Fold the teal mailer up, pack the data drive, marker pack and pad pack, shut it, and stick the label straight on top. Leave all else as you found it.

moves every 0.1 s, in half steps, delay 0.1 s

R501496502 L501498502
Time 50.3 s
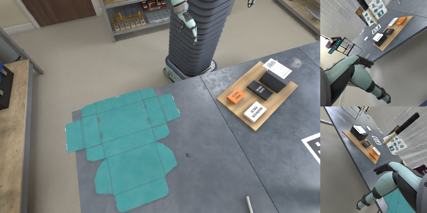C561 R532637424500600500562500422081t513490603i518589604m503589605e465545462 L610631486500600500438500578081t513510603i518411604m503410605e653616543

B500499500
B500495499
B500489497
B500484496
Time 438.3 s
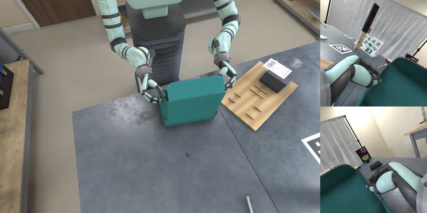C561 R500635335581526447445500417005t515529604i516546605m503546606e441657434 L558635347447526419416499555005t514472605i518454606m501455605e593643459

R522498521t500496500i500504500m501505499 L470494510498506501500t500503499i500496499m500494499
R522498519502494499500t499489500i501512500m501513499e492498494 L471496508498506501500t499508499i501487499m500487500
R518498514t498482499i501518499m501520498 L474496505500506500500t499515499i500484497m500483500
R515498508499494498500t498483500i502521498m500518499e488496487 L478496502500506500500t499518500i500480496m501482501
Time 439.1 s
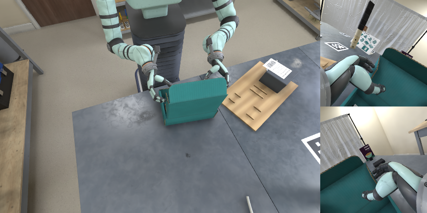C561 R506635340583525451449501414052t513509604i519577603m504571605e437657432 L550635349442526422420499560051t513491604i518425602m502430605e591644458

R501498502500498500500i499492502m499497500 L496496501
Rm500496500 Li500505501m501501500
Ri499495501m500496500 Lm500502500
Li500505500
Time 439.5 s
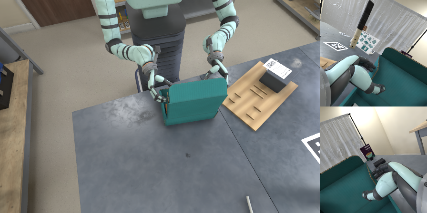C561 R506635340584526452450500413048t513510604i518572605m503569605e436656431 L550635349442526423420499560049t513490604i518429605m504430605e591644458

Ri499496500 Li500505500
Ri499496500
Li501505500
Ri500496500
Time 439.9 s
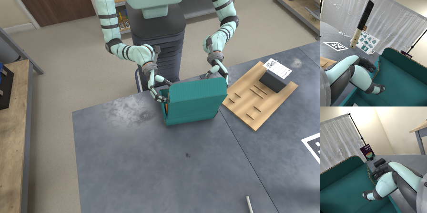C561 R506635340584526452450500413046t513510604i517570605m503567605e436656431 L550635349442525423420499560047t513490604i517431605m504431605e591644458

Rm500501500
hold
Ri500496500
R501498504 L499498502
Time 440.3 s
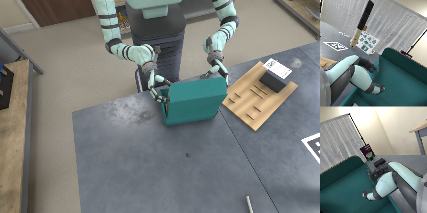C561 R506635340584526452450500413046t513510604i518569605m503568605e436656431 L550635349442525423420499560046t513490604i518432605m504431605e591644458

R502500506e495498495 L498500507
R503502510 L498502509
R503504512e489498497 L499504511
R503504512 L501504510i499502500
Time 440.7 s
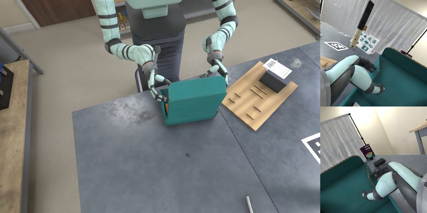C561 R507636342584525452450501413046t513510604i518568606m503568605e435656431 L550636350442525423420499560046t513490604i518433605m504431605e591644459

R503504512e486498495 L501504510i499501500
R502506514 L500506515
R500506515e485500500 L496508516
R498506517 L496508516
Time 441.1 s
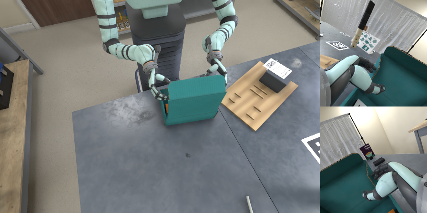C561 R507638344584526452450501413045t513510604i518568606m503568605e432656431 L550638353442525423420499560046t513490604i518433605m504431605e592645462

R498506517 L496508516i500501500
R498506517 L496508518i500500499
R498508517i500498499 L496508516
R498508515 L497508513
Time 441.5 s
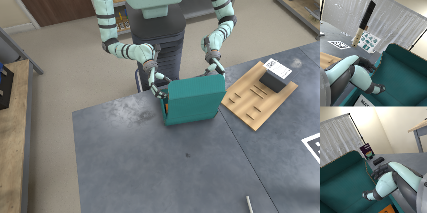C561 R506640347584526452450500413045t513510604i518567606m503568605e430657434 L549640356442525423420499560046t513490604i518432605m504431605e591647465

R497508513e491500505 L497508513
R499506511i501500500 L497506511i500500501
R498504509 L498506509
R498504509 L498506509
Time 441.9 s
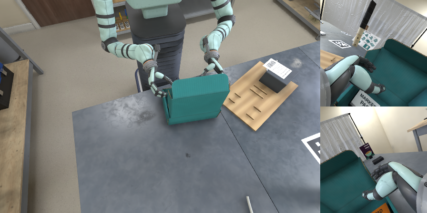C561 R506642350584525452450500413045t513510604i518567605m503568605e429658436 L549642358442525423420499560046t513490604i518432605m504431605e590648468

R498504509i500501500 L498504509
R498502507 L498502507
Le506496498
hold
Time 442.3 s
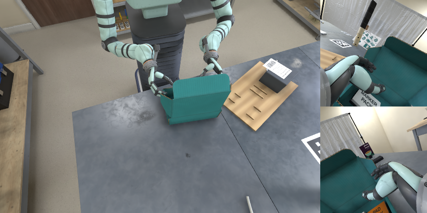C561 R506643351584526452450501413045t513510604i518568605m503568605e428658438 L549644360442525423420499560046t513490604i518432606m504431605e590649470

hold
hold
hold
R486494502501494502500 L519494507500504500500
R472492503501490504500 L537492515501510498500
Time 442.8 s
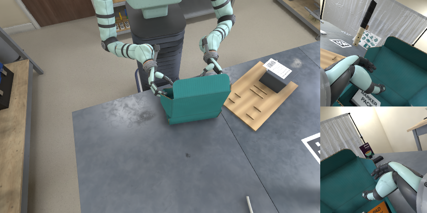C561 R506643351584526453451501413045t513510604i518568605m503568605e428658438 L549644360441525423420499561046t513490604i518432606m504431605e591649470

R468492503501488504500 L542492516501512498500
R469492500501488504500 L543494513501510498500
R469490494501488504500 L544492509501510498500
R470490489501488504500 L545490505503512497500e553448506
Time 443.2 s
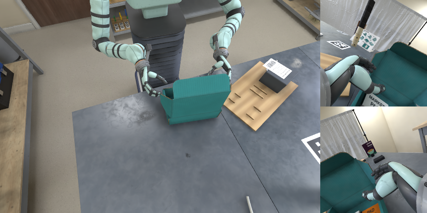C561 R499642351587529460459500409045t513510604i518568605m503568605e418655435 L559643363436527428426500567046t513490604i518432606m504431605e601642474

R470490487501486504500 L544490501503512495500
R471490485500486506500 L541488497501512496500
R471488479502486506500e445452457 L537486492501514498500
R474488472502484506500 L534488487503514497500
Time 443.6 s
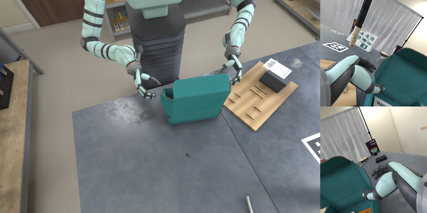C561 R493640348590532470468499405045t513510604i518568605m503568605e406648428 L568641362430530435432501574046t513490604i518432606m504431605e612630475

R476486465501484504500 L534488479503516495500
R477484461501486504500 L534486472503518495500
R484484463502486506500 L535482468505520495500
R490484463502486506500 L534480466505520495500
